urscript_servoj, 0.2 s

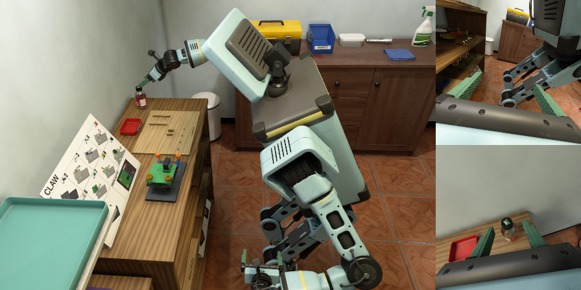R joints 138 62 -122 77 69 -35 -137, 701 -538 1011, 77 -17 -61, -20 -98 2, 60. L joints -16 32 20 109 -70 96 -107, 166 287 753, -8 -96 -27, -100 8 1, 110. Torso joints 405. Base. Camera 260 990 1839, 5 -77 -63, -100 -2 -4
servoj([2.4039, 1.0777, -2.1249, 1.3414, 1.2014, -0.6047, -2.3967]) # right
rq_move(116) # right
servoj([-0.2750, 0.5602, 0.3504, 1.9033, -1.2158, 1.6765, -1.8732]) # left
rq_move(0) # left
set_torso([0.405])
set_base([0.000, 0.000, 0.0000])

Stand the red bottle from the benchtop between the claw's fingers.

servoj([2.3754, 1.0517, -2.1188, 1.2954, 1.2283, -0.5784, -2.4119]) # right
rq_move(146) # right
